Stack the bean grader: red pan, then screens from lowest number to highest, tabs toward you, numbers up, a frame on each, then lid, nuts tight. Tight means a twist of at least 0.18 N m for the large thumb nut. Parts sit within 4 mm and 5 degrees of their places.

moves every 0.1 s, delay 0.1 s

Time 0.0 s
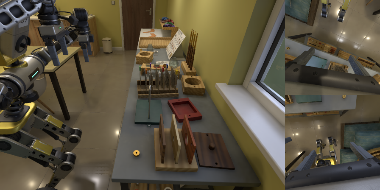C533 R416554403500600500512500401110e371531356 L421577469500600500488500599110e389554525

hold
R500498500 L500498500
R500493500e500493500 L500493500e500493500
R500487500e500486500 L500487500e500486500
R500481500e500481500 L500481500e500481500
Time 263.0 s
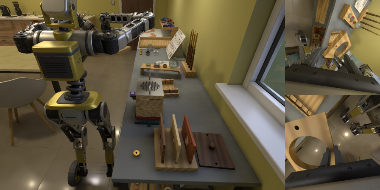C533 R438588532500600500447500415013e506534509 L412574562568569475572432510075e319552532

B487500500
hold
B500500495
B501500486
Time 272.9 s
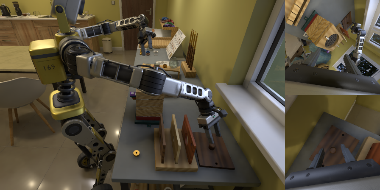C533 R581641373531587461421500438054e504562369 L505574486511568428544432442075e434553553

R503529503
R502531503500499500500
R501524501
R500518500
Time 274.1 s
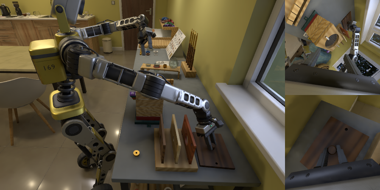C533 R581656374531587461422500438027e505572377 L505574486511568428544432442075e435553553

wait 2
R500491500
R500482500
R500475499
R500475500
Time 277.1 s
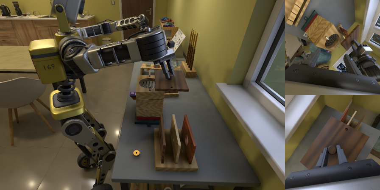C533 R530585427534586463425501434027e503533374 L505574486511568428544432442075e434552553

R460486539500499500500e492464541
R461493538e495477541
R467509532e500493537
R476524524e503505532
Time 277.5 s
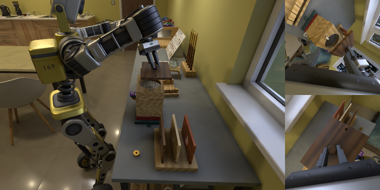C533 R513580443535586463426501433027e501518391 L505574486511568428544432442075e434552553

R487528514500499501500e505510521
R496522505e505510510
R499513500e503506503
Re500501501
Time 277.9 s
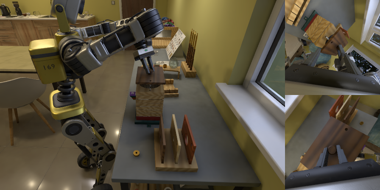C533 R509591448534586463426500433027e503521400 L505574486511568428544432442075e434552553

hold
hold
R500501501
R500503501
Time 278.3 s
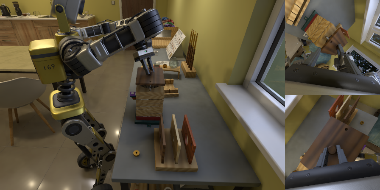C533 R509592448534587463426500433027e503522401 L505574486511568428544432442075e434552553

R500503500
R500503500
R500504500
R500505500
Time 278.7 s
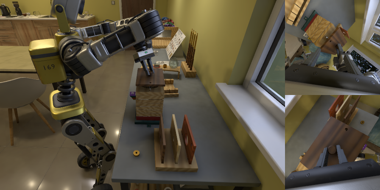C533 R509593448534587463426500433027e503523401 L505574486511568428544432442075e434552553

R500505499
R500504499
R500502500
hold
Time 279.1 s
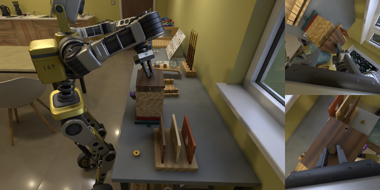C533 R509595448534587463426500433027e504524401 L505574486511568428544432442075e434552553

hold
hold
R500507500
R500515500
R500515500
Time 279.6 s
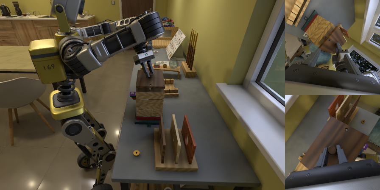C533 R509597448534587463426500433027e504524402 L505574486511568428544432442075e434552553

R500510500500500500515
R500505500
R500502500
hold
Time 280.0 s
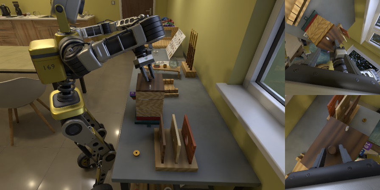C533 R509602448534587463426500433042e505527403 L505574486511568428544432442075e434552553

hold
hold
R500485500 L493499514500497500500
R500469500500500500510 L485498528500494500500
R499461500 L479496538500492500500
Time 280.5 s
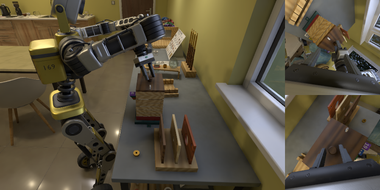C533 R509597448534587463426500433047e504526402 L503574490513569428546432443075e433553554

R500464500 L477496541500491500500
R501478500 L477497541500491500500
R500492500 L479498538500492500500
L484498530500494501500
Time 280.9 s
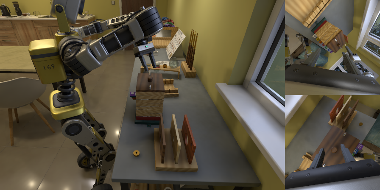C533 R509585448534587463426500433052e502520399 L494572507523568431553432449075e417553565

L489499521500496501500
L494500510500498500500
L498500503
hold
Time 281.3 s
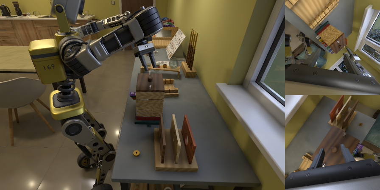C533 R509585448534587463426500433052e502520399 L490572515526568432555432453075e408553568

L500500500
hold
B500500505
B500500513
B500500523
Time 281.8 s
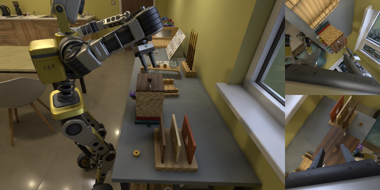C533 R509585449534587464427500432052e502520400 L489572515527568432556432453075e407553568

B500500532
B500500540
L499500501 B500500548
R500500501 B500500555
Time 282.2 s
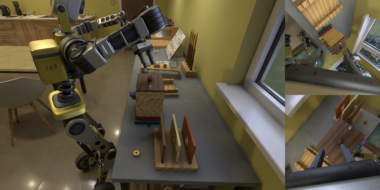C533 R507585460538587467434500425052e505520409 L481572524534568435560432459075e395553568

B500500562
B500500568
B500500572
B500500576
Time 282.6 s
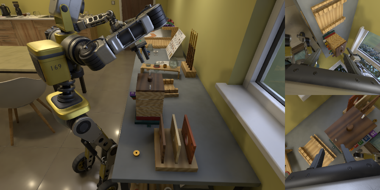C533 R502585481543587475450500413052e509520429 L463572539546568443567432472075e372553565

B500500579
R499500500 B500500581
B500500581
L499500500 B500500581
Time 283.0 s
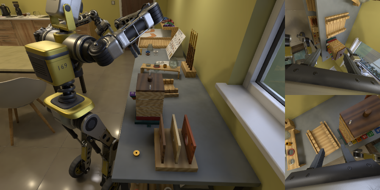C533 R489585504548587486472500404052e509520456 L438572551558568456572432488075e344554556

B500500579
L500500500 B500500577
B500500573
B500500568
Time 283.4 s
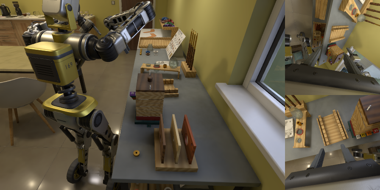C533 R472585524550587498495500400052e503520482 L411572557567568470573432506075e318554539

B500500562
B500500556
R501500500 B500500549
L501500500 B500500541
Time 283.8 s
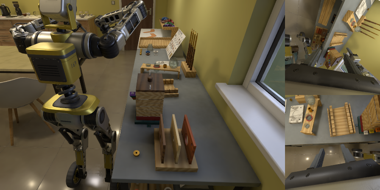C533 R456585536550587507514500401052e493520501 L389572557571568483570432519075e301554522

B500500532
B500500523
L501500500 B500500514
R501500499
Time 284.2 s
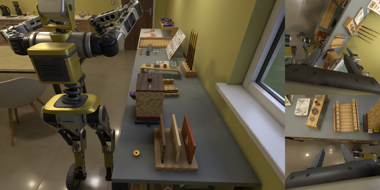C533 R447585540549587511522500403052e487520510 L379572556572568490568432525075e293554511

L501500500 B503500501
R501500500 B509500500
B515500500
B521500500
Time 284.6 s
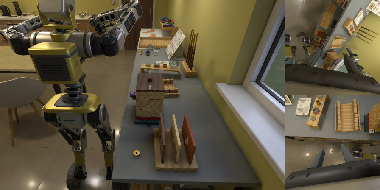C533 R447585543549587512523500403052e486520512 L379572558572568490568432525075e293554512

B527500500
B532500500
B537500500
B542500501
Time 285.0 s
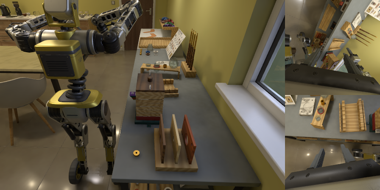C533 R448585555549587512523500403052e487520523 L380572571572568490568432525075e293553523

B547500501
B551500500
B555500500
B559500500
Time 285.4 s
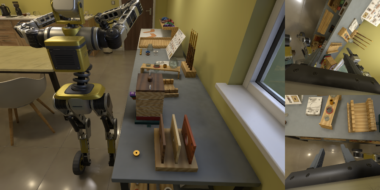C533 R448585576549587512523500403052e487520544 L380572592572568490568432525075e294553543

B562500500
B565500500
B568500500
B570500500
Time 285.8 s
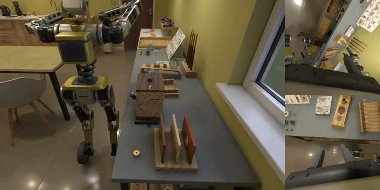C533 R449585604549587512523500403052e488520570 L381572619572568490568432525075e295554570

B572500500
B573500500
B573500500
B574500500
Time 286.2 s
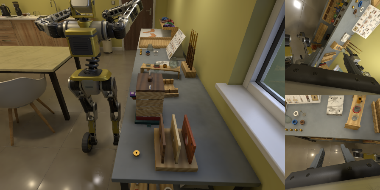C533 R450585635549587512523500403052e489520602 L382572651572568490568432525075e296553601

B574500501
B573500501
B571500500
B570500500
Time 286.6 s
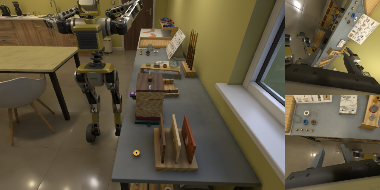C533 R451585667549587512523500403052e490520634 L383572683572568490568432526075e297554633

B568500500
B565500500
B562500500
B559500500
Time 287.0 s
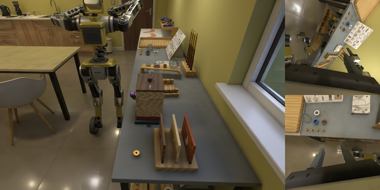C533 R452585697549587512523500403052e491520664 L384572712572568490568432526075e298554662

B555500500
B551500500
B547500500
B542500500
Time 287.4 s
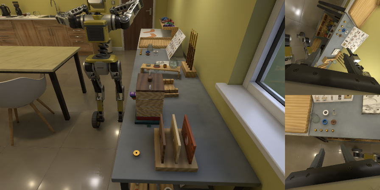C533 R453585720549587512523500403052e492520688 L385572736572568490568432526075e298554687

B537500500
B532500500
B526500500
B520500500
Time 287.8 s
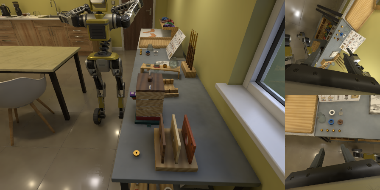C533 R453585736549587512523500403052e492520705 L385572751572568490568432526075e299554703

B514500500
B509500500
hold
hold
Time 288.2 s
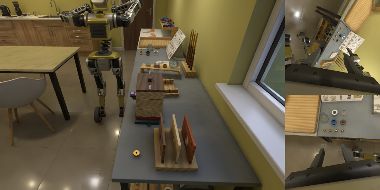C533 R453585741549587512523500403052e493520711 L385572757572568490568432526075e299554710

hold
hold
hold
R509484499e506488489
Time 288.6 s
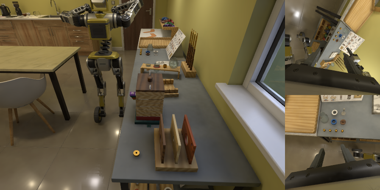C533 R453585741549587512523500403052e493520711 L385572756572568490568432526075e299554710

R519469498500501500500e514479478
R534470495500502501500e528485472
R547480494500502501500e539498470
R554489494500502501500e543508468
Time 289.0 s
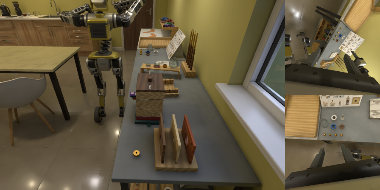C533 R464575739548587511522501402052e499514703 L385572756572568490568432526075e299553710

R556496494500502500500e541515468
R556499494500502500500e538519467
R556500494499502500500e535521466
R556500493499502500500e532524465
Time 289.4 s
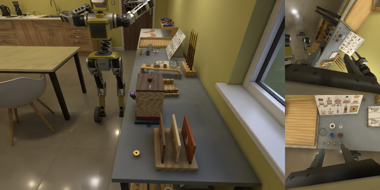C533 R488573737547588510519501402052e517520689 L385572756572568490568432526075e299554710

R556500493500502500500e528526465
R556500493500502500500
R556500492500502500500
R556500493500502500500
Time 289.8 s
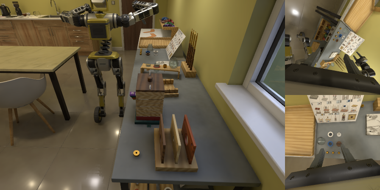C533 R513573733546588508516500401052e530531673 L385572756572568490568432526075e299554710

R556500492500502499500
R555500491500502499500
R555501488500502500500
R554500483500502500500
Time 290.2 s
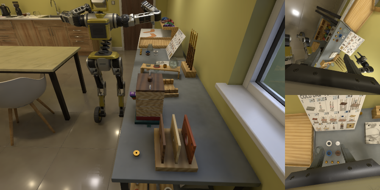C533 R536573729546589507514501401052e535544661 L385572756572568490568432526075e299554710

R553499477500502500500
R550499473500502499500
R548499469500503499500
R545499465
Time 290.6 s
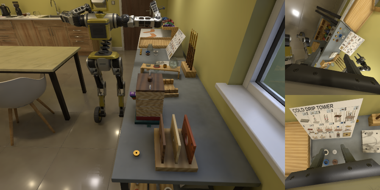C533 R558574718545589506511501401052e536556652 L385572756572568490568432526075e299554710

R543499462500502500500
R542499460500502500500e497510479
R541499460500502500500e497503478
R541499461499502500500e497499480
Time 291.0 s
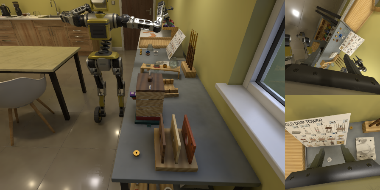C533 R577574701545589505508501400052e535565643 L385572756572568490568432526075e299554710

R541499462500502500500e497495481
R541499461500502499500e498493484
R541498461500503499500e498497490
R541499461e499495493
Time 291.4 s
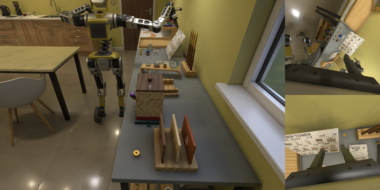C533 R594574684544590503505501400052e533564634 L385572756572568490568432526075e299554710

R541503462500502500500e500491495
R539510463e500494497
R537519466500502499500e500499499
R530531472500502499500e499503496
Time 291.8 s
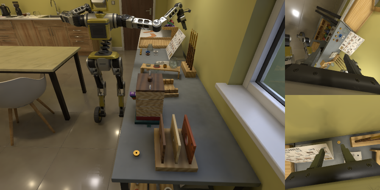C533 R611577667543590502503501400052e533562632 L385572756572568490568432526075e299553710

R522542479499502500500e498506495
R514550488499502500500e496510493
R508554495500502500500e496514494
R503554499501502500500e496515494
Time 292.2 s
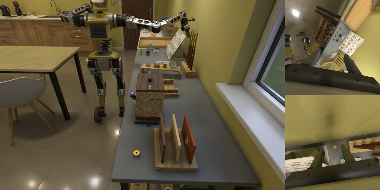C533 R619596658543590499500500400052e532564630 L385572756572568490568432526075e299553710

R501554500501502500500e496514496
R500554500500502500500e496514499
R499555500500502500500e498515503
R499554501e499514506
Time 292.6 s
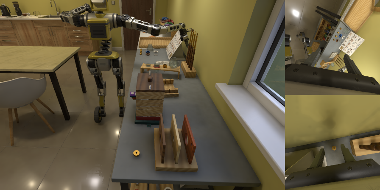C533 R619620658543590498496500400052e530570629 L385572756572568490568432526075e299553710

R500552501501501501500e499515512
R500546501e499517515
R500537501500501500500e499515515
R500520500
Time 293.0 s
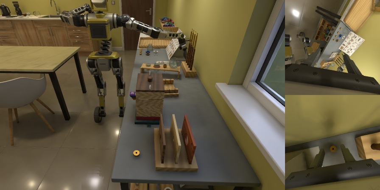C533 R619642658542591498495500400052e530577634 L385572756572568490568432526075e299554710

hold
hold
R500500500
hold
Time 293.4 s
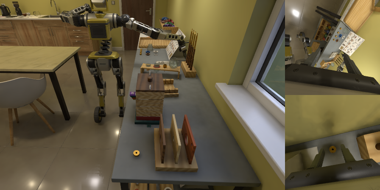C533 R619645658542591497494500400052e530579636 L385572756572568490568432526075e299553710

R500502501
R498514503
R496527504
R497530503e497516516
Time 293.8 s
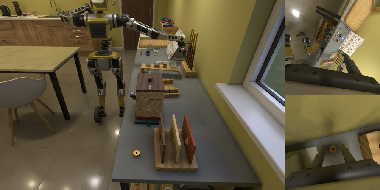C533 R619649659542591497494500400052e530580637 L385572756572568490568432526075e299554710

R499525501e496515519
R500518500e498510517
R500512500
R500506500
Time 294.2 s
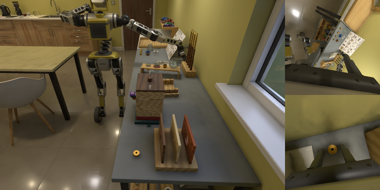C533 R618659660542591498494500400052e529586645 L385572756572568490568432526075e299553710

hold
hold
R500500500500500500460
R500500500500500500460
R500500500500500500460
